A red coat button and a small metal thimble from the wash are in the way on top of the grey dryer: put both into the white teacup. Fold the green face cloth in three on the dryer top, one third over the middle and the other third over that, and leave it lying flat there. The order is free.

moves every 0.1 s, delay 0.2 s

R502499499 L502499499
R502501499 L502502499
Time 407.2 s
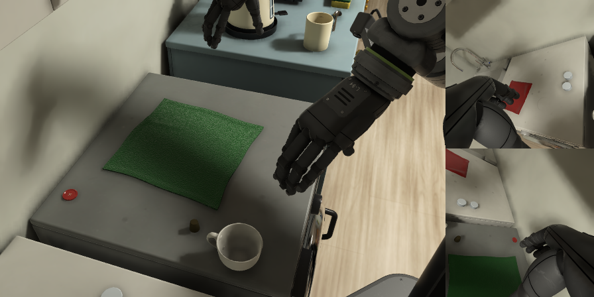C543 R506597426500600500410500456080t513490603i518589604m503590605r489590602l476588586e586567480 L527591337500600500590500544081t513510603i518411604m503410605r489410602l476412586e608539299

R502507499e499509500 L502508500e499509501
R501516500e499518500 L502516500e499518501
R501525500e499525500 L501524500e499525501
R501530500e500528501 L501530499e498527500
R502530499e500527501 L501531499e498527500
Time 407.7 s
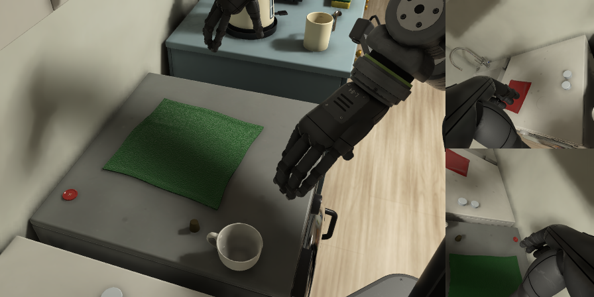C543 R506600426500600500410500456080t513490603i518589604m503590605r489590602l476588586e586569480 L527593337500600500590500544081t513510603i518411604m503410605r489410602l476412586e608541299

R502527499e500526500 L502528499e499526500
R502524500e499526500 L502525500e499526500
R502523500e499526500 L502523500e499525501
R501524500e499525500 L502524500e499525501
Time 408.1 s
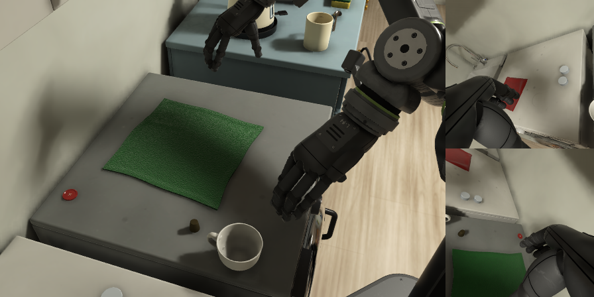C543 R506611426500600500410500456080t513490603i518589604m503590605r489590602l476588586e586579481 L527604337500600500590500544081t513510603i518411604m503410605r489410602l476412586e607551298

R501523499e499524500 L501523500e500525501
R501518499e499523499 L501518499e500525501
R502510499e499516499 L501510499e501517501
R502503500 L502503499
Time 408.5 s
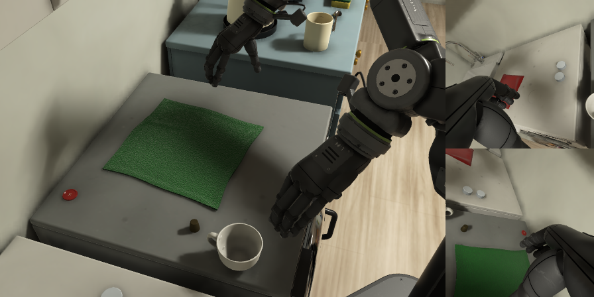C543 R506619426500600500410500456080t513490603i518589604m503590605r489590602l476588586e586588481 L527613337500600500590500544081t513510603i518411604m503410605r489410602l476412586e607560299

hold
hold
hold
hold
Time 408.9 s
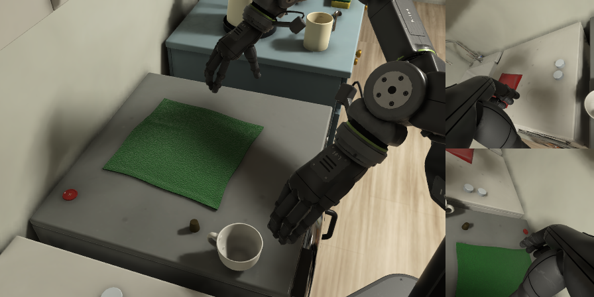C543 R506622426500600500410500456080t513490603i518589604m503590605r489590602l476588586e586592480 L527615337500600500590500544081t513510603i518411604m503410605r489410602l476412586e608564299

Rt503501501i500502499
Rt526517502i501508496m500506499r500502499
Rt547543492i503521488m500515496r499510496l498503498
Rt547567476i504528481m500529488r498517493l495508494
Rt519577461i504525480m500529486r496527483l492513489
